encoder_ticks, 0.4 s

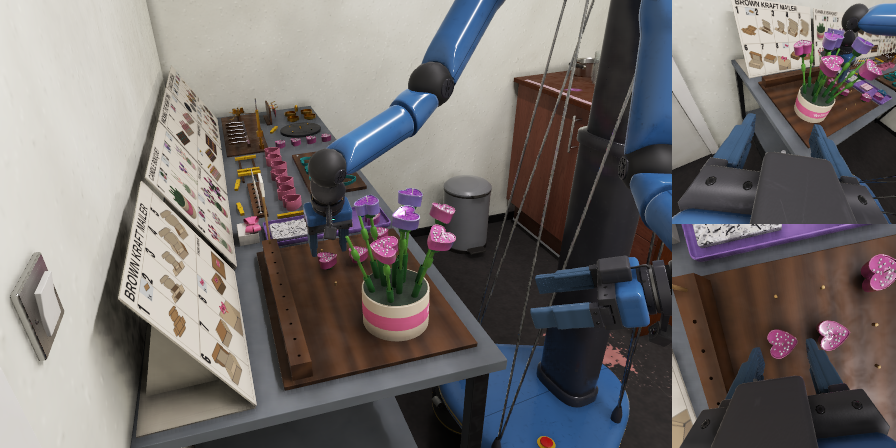R joints -20 37 42 -15 -87 119, 591 -94 75, -4 -28 -96, -99 13 0, 57. L joints 57 5 91 70 -103 -90, 438 391 205, 66 -66 -36, -71 -71 0, 73. Torso joints 839. Base. Camera 899 829 660, -30 -83 -48, -93 37 -6
1826,2470,2525,1881,1058,3401,57,2695,2099,3078,2839,880,1028,73,839,0,0,2048

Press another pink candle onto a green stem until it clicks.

1834,2499,2414,1877,1138,3414,57,2695,2099,3078,2839,880,1027,73,839,0,0,2048
